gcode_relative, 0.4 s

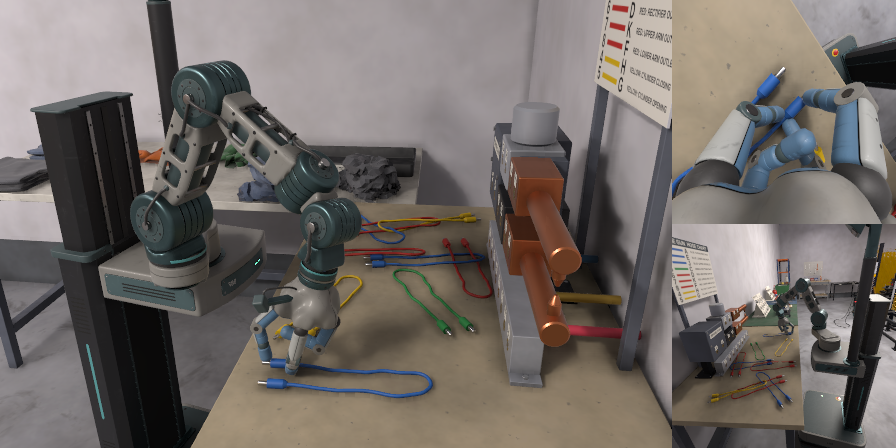R 426 -237 23, -26 -7 -96, -26 97 0, 3, tips 0 -12 158, 46 0 156, 0 10 156, 23 0 98. Base. Camera 800 -962 601, -35 86 -38, 93 36 -2

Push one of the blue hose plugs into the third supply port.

G91 G1 X1.7 Y1.3 Z0.8 A-4.1 B16.0 C-0.6 S0.0
M100 (thumb) 0.0 -7.0 5.1
M100 (middle) 0.0 2.3 2.7
